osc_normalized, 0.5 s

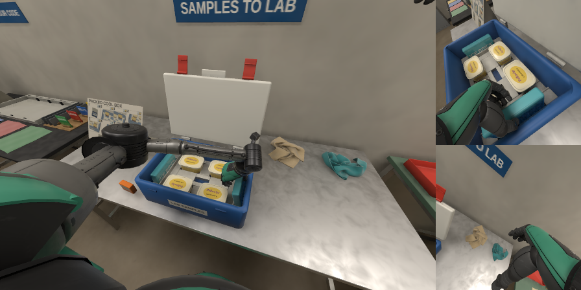R 547 -211 1485, 0 0 -100, 100 0 0, 96, tips 15 -12 123, 21 106 124, 4 106 125, -13 107 122, -28 104 102. L 459 81 952, 25 -29 -93, -8 -96 28, 38, tips 17 -19 124, 21 -72 125, 4 -71 125, -13 -71 121, -27 -71 109. Base. Head 20 40. Camera 88 29 1451, 71 26 -65, 34 -94 -1

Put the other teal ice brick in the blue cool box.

[0.000, 0.000, 0.000, 0.000, 0.000, 0.000, -1.00, 0.000, 0.000, 0.000, 0.000, 0.000, 0.000, 0.000, 0.000, 0.000, 0.000, 0.000, 0.000, 0.000, 0.000, 0.000, -0.005, 0.017, 0.078, 0.000, 0.000, 0.000, 0.26, -0.008, -0.010, 0.001, 0.000, 0.000, 0.000, 0.000, 0.000, 0.000, 0.000, 0.000, 0.000, 0.000, 0.000, 0.000, 0.000, 0.000, 0.000, 0.000, 0.000]
